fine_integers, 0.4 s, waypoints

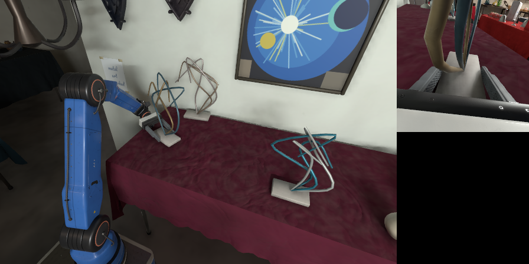R 819 -138 18, -34 -89 -31, -93 35 0, 90. Camera 60 -653 684, 75 31 -58, 38 -92 1
81892,-13785,1757,11170,-16196,8155,8993

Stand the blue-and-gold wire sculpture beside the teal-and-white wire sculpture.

81596,-14610,3751,11229,-16150,8150,7987
